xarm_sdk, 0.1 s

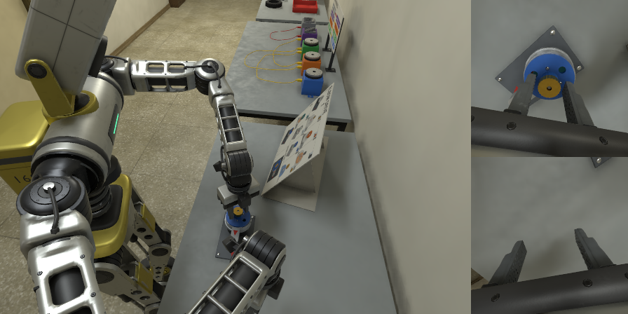R 380 -322 132, 0 0 -100, 64 77 0, 70. L 383 -67 94, 0 0 -100, 95 30 0, 38. Base. Camera 293 -525 786, 12 70 -70, 98 -18 0
right.set_servo_cartesian([380.2, -321.6, 132.2, 180.0, 0.1, 140.2])
right.set_gripper_position(543)
left.set_servo_cartesian([383.2, -67.1, 94.1, -179.9, 0.1, 107.7])
left.set_gripper_position(292)
base.move(0.0, 0.0, 0.0)

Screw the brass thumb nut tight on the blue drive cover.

right.set_servo_cartesian([380.2, -321.7, 132.6, 180.0, 0.1, 140.1])
left.set_servo_cartesian([382.2, -66.9, 95.1, -179.9, 0.1, 109.7])
base.move(-0.1, 0.0, 0.0)
